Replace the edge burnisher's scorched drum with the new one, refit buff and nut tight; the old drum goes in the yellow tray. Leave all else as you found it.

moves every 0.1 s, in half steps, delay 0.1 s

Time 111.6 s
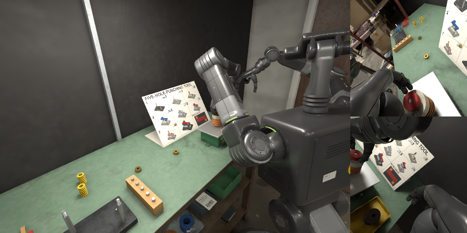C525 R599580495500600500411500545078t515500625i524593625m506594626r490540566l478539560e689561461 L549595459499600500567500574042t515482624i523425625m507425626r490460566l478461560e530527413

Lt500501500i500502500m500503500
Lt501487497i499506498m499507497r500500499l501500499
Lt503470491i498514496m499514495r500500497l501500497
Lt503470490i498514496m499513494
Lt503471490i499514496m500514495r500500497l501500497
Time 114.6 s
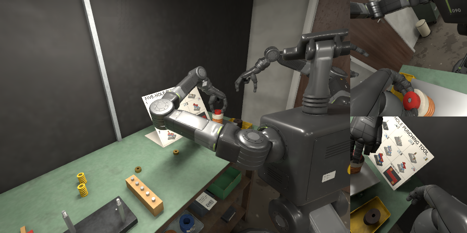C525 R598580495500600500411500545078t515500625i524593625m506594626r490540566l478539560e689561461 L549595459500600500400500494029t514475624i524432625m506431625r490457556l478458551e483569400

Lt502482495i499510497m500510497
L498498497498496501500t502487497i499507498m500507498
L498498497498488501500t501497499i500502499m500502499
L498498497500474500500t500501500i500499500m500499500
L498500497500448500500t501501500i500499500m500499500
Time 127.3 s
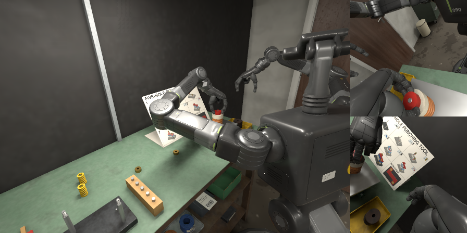C525 R598579495500600500411500545078t515500625i524593625m506594626r490540566l478539560e689560461 L549595458500600500400500492029t518476624i524433625m506432625r490457556l478458551e482569399

Lt504500500i500498500m499501499
Lt503501500i500497500m499501499
L497494499t502502500i500497500m499500500
L499474498t501502500i500497500m500499500
L500450496500494500500t499506500i500493500m500494500r500501502l500501501
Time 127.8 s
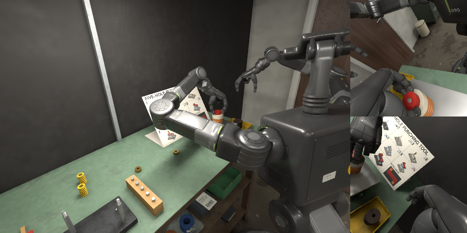C525 R598580495500600500411500545078t515500625i524593625m506594626r490540566l478539560e689560461 L549595458500600500400500493033t520477624i524429626m505430625r490457556l478458551e483569400

L497426485501472502500t497511500i500489500m501487499r500502504l501502503
L494416473501448502500t496510500i500490500r500504505l501502506
L489420453500432500500t496507500m501493500r500501506l500501504e475448428
L486440438500428500500l500500502
L482458428500426500500r500499503l500500502
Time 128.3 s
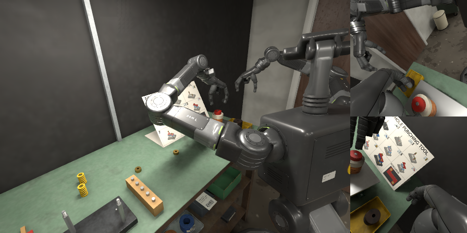C525 R598579495500600500411500545078t515500625i524593625m506594626r490540566l478539560e689560461 L548578454500600500407500463057t517489624i524417626m506417625r490460561l478460556e480559392

L483472425500426500500i499500500r500500502
L481482422500424500500r500500502
L481492419500426500500l500500501
L480500418499432498500r500501501e490492421
L482504424499440498500l501500501
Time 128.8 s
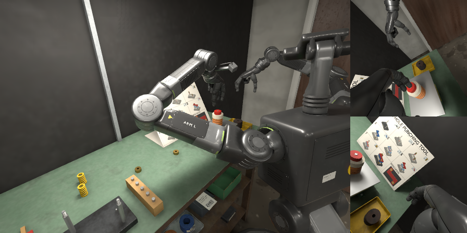C525 R598579495500600500411500545078t515500625i524593625m506594626r490540566l478539560e689561461 L543572437499600500444500417059t515490624i523416626m506416625r490459565l478460558e474554369

L485506440500456500500l501501501
L492506462498474501500
L498504482
hold
L502498499500500500500
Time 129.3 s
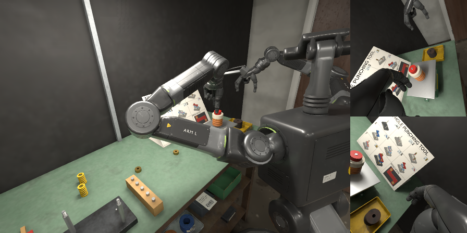C525 R598579495500600500411500545078t515500625i524593625m506594626r490540566l478539560e689560461 L539573422500600500481500402059t515490624i523417626m506416625r490460566l479461559e473554358

hold
hold
hold
hold
hold
